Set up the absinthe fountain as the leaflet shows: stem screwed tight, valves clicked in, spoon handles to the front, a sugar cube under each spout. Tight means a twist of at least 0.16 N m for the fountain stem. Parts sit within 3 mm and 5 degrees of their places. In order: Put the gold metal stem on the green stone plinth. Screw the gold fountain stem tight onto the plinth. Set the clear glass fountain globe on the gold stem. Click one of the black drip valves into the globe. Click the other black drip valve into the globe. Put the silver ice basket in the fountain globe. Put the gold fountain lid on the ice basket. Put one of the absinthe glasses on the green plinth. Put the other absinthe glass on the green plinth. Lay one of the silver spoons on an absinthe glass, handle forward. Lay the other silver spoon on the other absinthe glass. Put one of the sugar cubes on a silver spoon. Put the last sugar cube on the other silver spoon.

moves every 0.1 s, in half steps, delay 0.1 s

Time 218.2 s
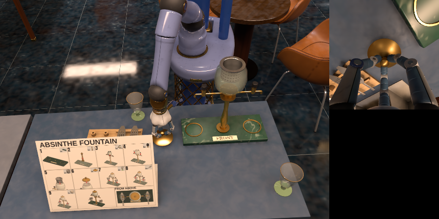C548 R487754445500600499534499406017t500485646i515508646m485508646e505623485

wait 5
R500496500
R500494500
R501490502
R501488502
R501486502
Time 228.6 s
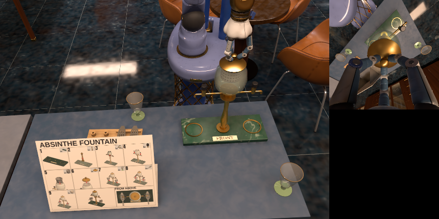C548 R557657455500600500535500406023t500482646i517510646m483510646e531591531

Rt500495500i504502500m497502500
hold
R500496500t500496500i504502500m498502500
R498486501t500491500i508504500m493504500
R498474501t500486500i512507500m488507500
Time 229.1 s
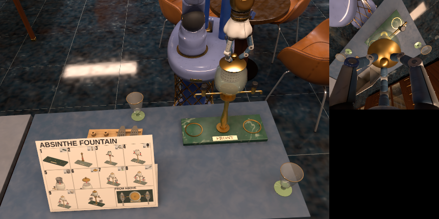C548 R557657455500600500535500406034t500475646i522513646m478512646e531591531

R496460501t500483500i515508500m485509500
R488458502500498500500t500482500i516509500m484509500
R463470504499496498500t500482500i516509500m484509500
R451484504499494496500t500482500i516510500m483510500
R467492503t500487500i513508500m487508500
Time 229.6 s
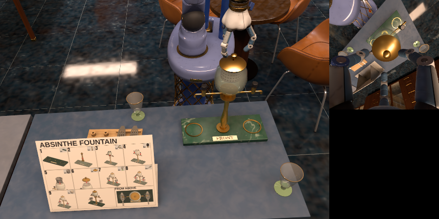C548 R552648455501600499537499407086t500448647i544525647m456525647e529591534

Rt500492500
R500500500
hold
R489500504497500499500
R460504507497496497500
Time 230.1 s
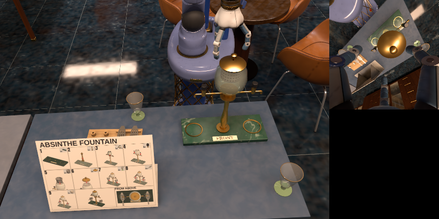C548 R549647455502600499538498408110t500437647i554532647m446531647e529590535

R430508513496492495500
R417510511496490495500
R417508509496490495500
R417510509498492494500
R417510511496492493500
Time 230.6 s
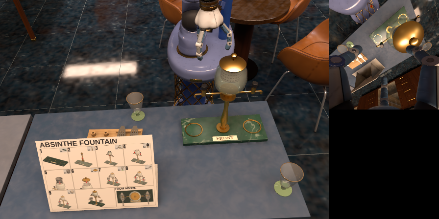C548 R533649458507600496544493410110t500437647i554532647m446532647e527589541

R419512510496490495500
R420516512496490495500
R425528516494490494500
R432536525492488494500
R438538529489486493500
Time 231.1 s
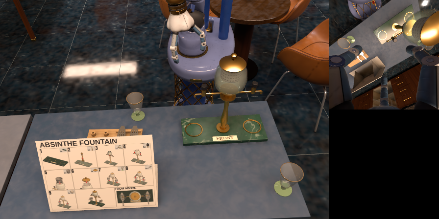C548 R510655461515599492552485416110t500437647i554532647m446532647e524589545

R438540529489486493500
R438544529491488492500
R437546527491488492500
R437548525489486493500
R437548525490486495500
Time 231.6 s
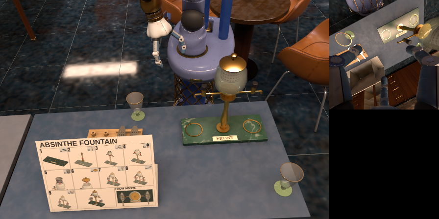C548 R494667469524596485561473425110t500437647i554532647m446532647e522589544

R434548524490488495500
R435548526491488492500
R433550527491486492500
R435548526489486493500
R437546525489486493500
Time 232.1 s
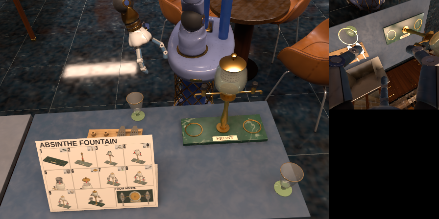C548 R478679475532592480566463435110t500437647i554532647m446532647e516591536

R435546526490486495500
R435548526492488494500
R435550526491488492500
R437548525489486493500
R437548525489486493500
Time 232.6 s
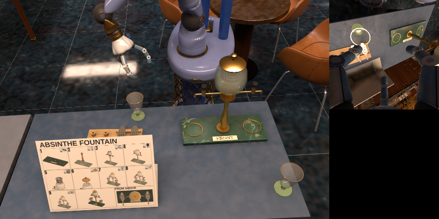C548 R459693482543587476571451449110t500437647i554532647m446532647e497599522

R437548525489488493500
R441550524492490494500
R457556516492492496500
R477564508495494497500
R497572497
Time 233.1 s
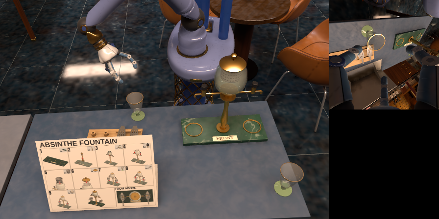C548 R445707488551582474572443461110t500437647i554532647m446532647e480611516

R509574489
R513566487e486526477
R512552492e489522480
R509538495e491516486
R505526496
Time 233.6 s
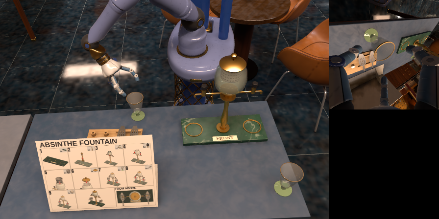C548 R447724485551582474572442462110t500437647i554532647m446532647e475618511

R507518496500500500500
R509516495
R513520494
R516526492
R518530492
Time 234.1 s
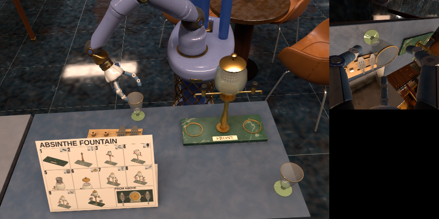C548 R450730484551582474572442462110t500437647i554532647m446532647e474620510

R518530492
R518530490
R516526492
R515522495
R509514497
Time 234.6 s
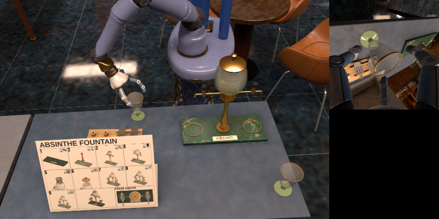C548 R454737482552582474572442462110t500437647i554532647m446532647e473623507

hold
hold
R499500498
Rt500506500i498499500m502498500
Rt500508500i496498500m504497500
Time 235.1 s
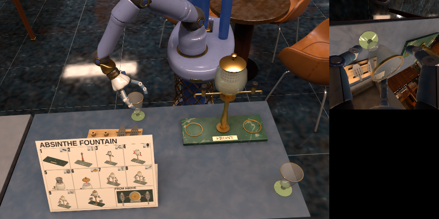C548 R455739481551582474572442462109t500438647i554532647m446531647e473623507

hold
Rt500502500i496497500m504498500
Ri496497500m504498500
Ri496497500m504498500
Rt500501500i496498500m504497500
Rt500503500i496498500m504497500
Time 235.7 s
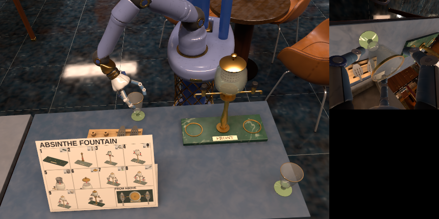C548 R455739481551582474572443462094t500444647i547527647m453527647e473623507

Ri496498500m504498500
Rt500503500i496497500m505498500
Rt500503500i496497500m505498500
Rt500503500i496497500m504497500
Rt500504500i496498500m504497500
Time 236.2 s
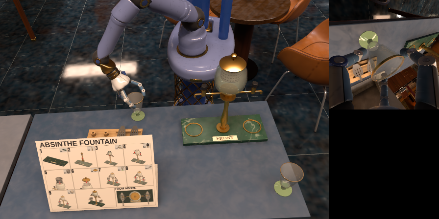C548 R455739481551582474572443462081t500449647i541523647m459523647e473623507

Rt500505500i495498500m504497500
Rt500505500i495498500m500501500
Rt500505500i500501500m500501500
Rt500505500i500501500
Rt500501500i499499500m501499500
Rt500503499i493495499m506496499
Rt500507498i488493497m511494498
Rt500509498i486492497m513493498
Ri487494498
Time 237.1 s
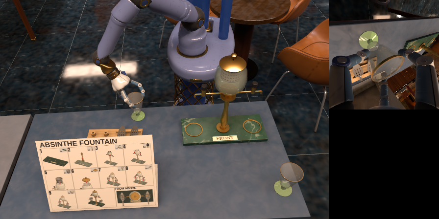C548 R455739481551582474572443462072t500456646i538521646m461522646e473623507

Ri488494498
Rm512495498
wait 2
R500496500
R500494500
R500490500
R500486500
R500482500i487497498
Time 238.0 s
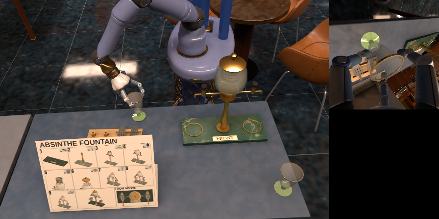C548 R455737481551582474572443462071t500457646i538519646m461522646e474622508

R500480500
R500480500
R498480501
R498482501
R501486502
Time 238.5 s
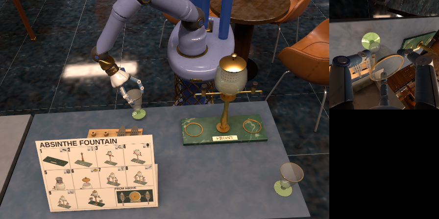C548 R455732481551582474572443462071t500457646i537520646m461522646e476619509

R503490501
R500490500i487498498m513495498
hold
hold
hold
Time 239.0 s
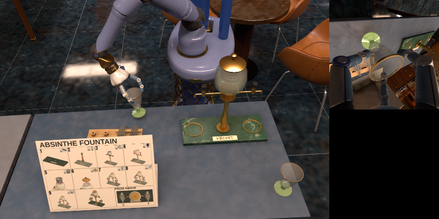C548 R455731481551582474572443462071t500457646i537520647m460522646e476618509

R505498496
R513498494500498500500
R518498492
R522498491500496500500i486498498m513496498e516494491
R530498488500496500500
R537498484500494500500
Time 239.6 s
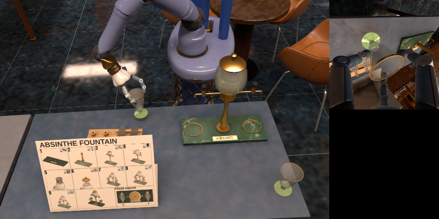C548 R459730479552582475573443463071t500458646i537521647m460522647e479617508

R542496482501494502500
R548496480501492502500
R552498478500492500500t500505500i486498497
R552498478500492500500
R550498479500492500500
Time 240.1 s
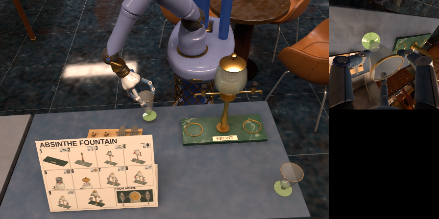C548 R472730474552582479576443468071t500458646i537521647m460522647e486613506

R551498477500492500500
R551498477500494500500i487498497m514496498
R547498478500494500500t500504499e528490489
R548498480501492502500
R550496479499492503500
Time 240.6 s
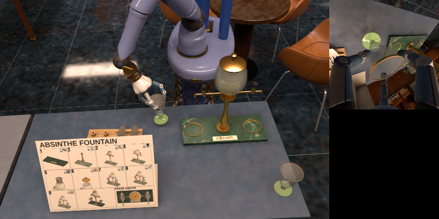C548 R485730468553583482578444473071t500458647i536521646m460522647e493611503

R549496477498492501500m514497497
R549496477500492500500
R546498478500494500500
R540496480500496500500
R531496485500496500500
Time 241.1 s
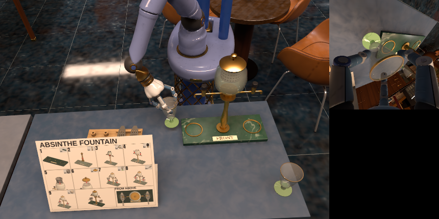C548 R498730462553584486581445478071t500458646i536521646m460523646e498609502

R528498489500496500500
R520498491
R513496496500498500500
R506498498
R502498499m515497498
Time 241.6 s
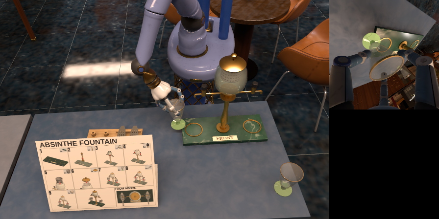C548 R504730460553584487581445480071t500458646i536521646m460523646e501609501

hold
hold
R502500499
R508500497
R512500498
R516500497
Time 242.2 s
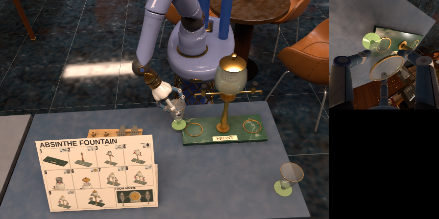C548 R505730459553584487581445480071t500458646i537521646m460523646e501609501

R520500496501500502500
R525500492m515497498
R530500490t500503500
R532502489
R533502491501500502500e522498495
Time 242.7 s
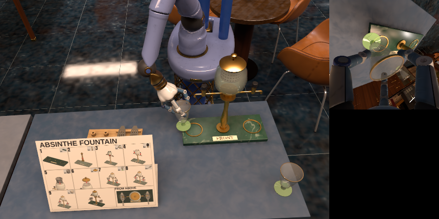C548 R511730457552584488582446480071t500458647i537521646m460523646e504608500

R535500490e523498494
R530500490
R525500492
R521500493498500501500
R517500494
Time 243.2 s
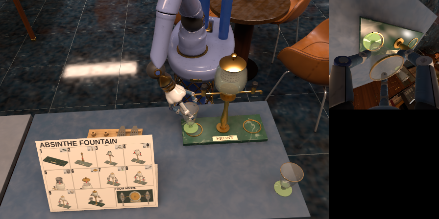C548 R519731455552585488582447480071t500458647i537521646m460523646e508608499

R513500496
R509500497
hold
hold
hold
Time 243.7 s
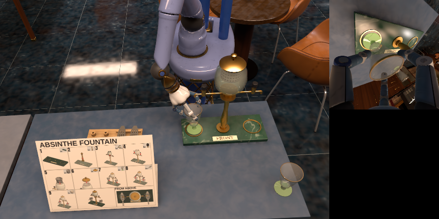C548 R522731454551585487583447480071t500458647i537521646m460523646e509608499

hold
R498500501m515497498
R499502503
hold
R500500500
R499500498501500502500
R500502500
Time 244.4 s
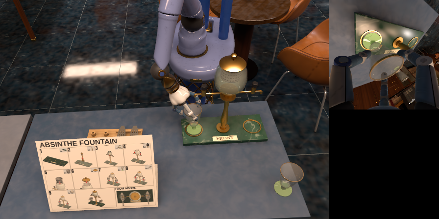C548 R522732454551585487583447480071t500458647i537521646m460523646e509608499

hold
R498500501
R498500501i487497498
R498502501
hold
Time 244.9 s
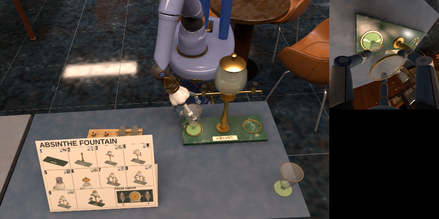C548 R521733454551585488583448480071t500458647i537521646m460523646e509609498

R500500500
hold
R500500500
R500502500
R500498500
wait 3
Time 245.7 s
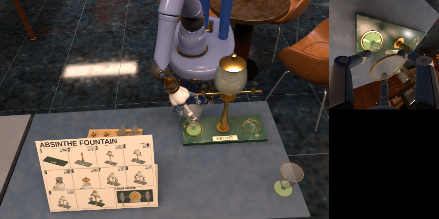C548 R521733454551585488583448480071t500459647i537521647m461524646e509609498

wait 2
R500500500i488497498m513496498
Rt500501499i494499499m506498499
Rt500499500i501500500m499500500
Rm499501500
Rt500498500i501501500m499501500
Rt500497500i502501500m499501500
Rt500496500i503502500m497502500
Rt500490500i508505500m491505500
Rt500485500i512507500m485508500
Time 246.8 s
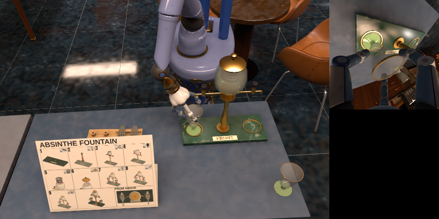C548 R521733454551585488583448480083t500453647i542524647m455527647e509609498

Rm485508499
Rm494503500
Rm502499500
Rm505497500
hold
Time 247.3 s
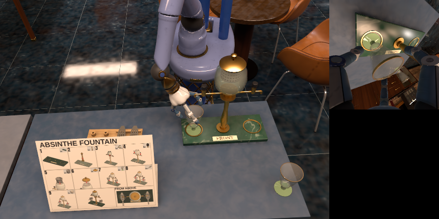C548 R521733454551585488583448480106t500440647i552530647m446532647e509609498

hold
Rt500498500i502501500m499500500
Rt500492500i506504500m495503500
Rt500490500i509505500m492504500
Ri507504500
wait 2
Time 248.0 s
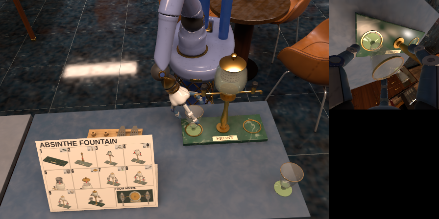C548 R521733454551585488583448480123t500431647i560534647m440534647e509609498

hold
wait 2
R496494501
R491488503
R484478503
R480472503
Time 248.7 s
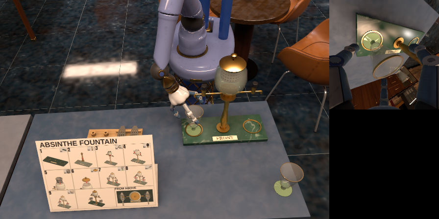C548 R521732454551585488583448480124t500430647i560535647m439535646e509608499

R473464503
R466456505
R460448505
R456444508
R454440509
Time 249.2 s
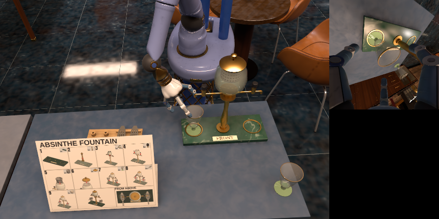C548 R511720455550585487583448480124t500430647i560535647m439535646e509602507

R454438509
R468456506
R486482503
hold
hold
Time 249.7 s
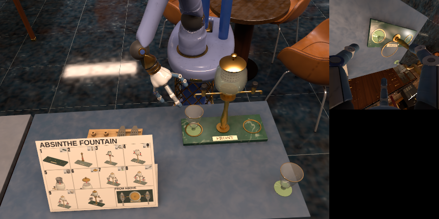C548 R504709457551585487583448480124t500430647i560535647m439535646e509600512

hold
R480472504t500502500i499500500m502499500
R463442508t500506500i496498500m505498500
R465428508502506499500m505497500
R480428503503512501500i496498500
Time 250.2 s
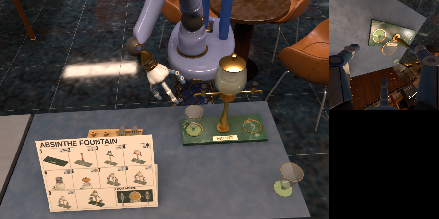C548 R499701458550585487583448480118t500434647i558534647m442533646e509598516

R495426497503518501500i497498501m504497501
R508422497503522503500t500498500i499499500m501500500
R515422499503524503500t500499500i498499500m502499500
R518422498501526504500t500504500i493496500m506497500
R518422498503526503500t500501500i500500499m499501500
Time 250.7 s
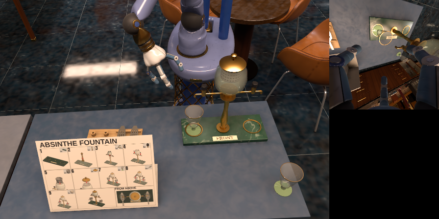C548 R499681458545587480579451463111t500435647i555531647m446531647e517592531

R516422497503526503500i502501500
R513420496503526503500
R513418496503524503500i502501500
R513418496503524503500
R515420495503526501500
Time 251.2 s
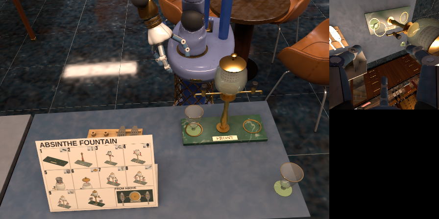C548 R503660457536589473569455443112t500436647i555532647m445532647e522589543

R517426494501526502500
R522434491501526502500
R536452482501530502500
R550470473502534499500
R559480468500534500500
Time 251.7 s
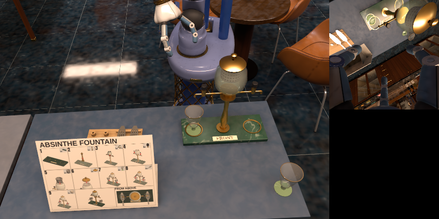C548 R509643453525591466553458426112t500436647i555532647m445532647e525589550

R562484465500534500500
R564486466500536500500
R564484466500536500500
R564484466498536501500
R565484468497536499500
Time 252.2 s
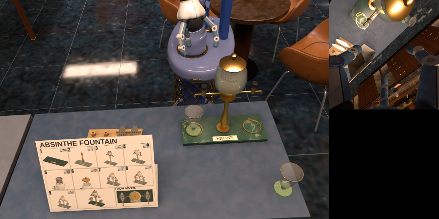C548 R526639444512591460526458413112t500436647i555532647m445532647e527589549

R565484468499536498500
R561484469499534498500
R555486469500532500500
R550486473498528501500
R543488477498524501500
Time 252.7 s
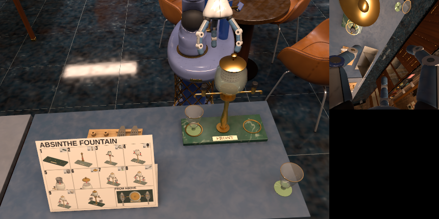C548 R542635436499591458498458409112t500436647i555532647m445532647e528590540

R536492482499520498500
R528496484499514498500
R520498489500510500500
R509498497
R504498499
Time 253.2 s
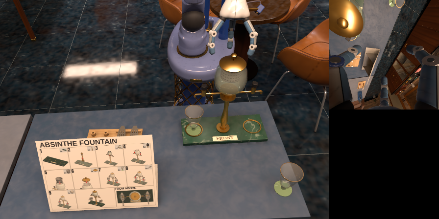C548 R549633432494591459485458410112t500436647i555532647m445532647e529591534

hold
R500500500
hold
B499504500
B498510500
B497516500
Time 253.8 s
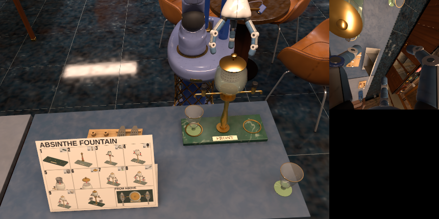C548 R550633432494591459485458410112t500436647i555532647m445532647e531591533

B496523500
B494529500
B493534500
B492538500
B492541500
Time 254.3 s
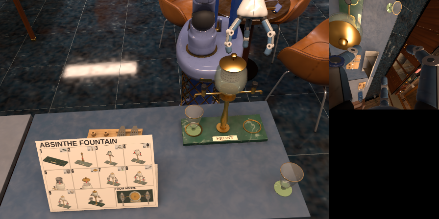C548 R566633432494591459485458410112t500436647i555532647m445532647e547591534

B491544500
B491545500
B491544500
B492541500
B492539500
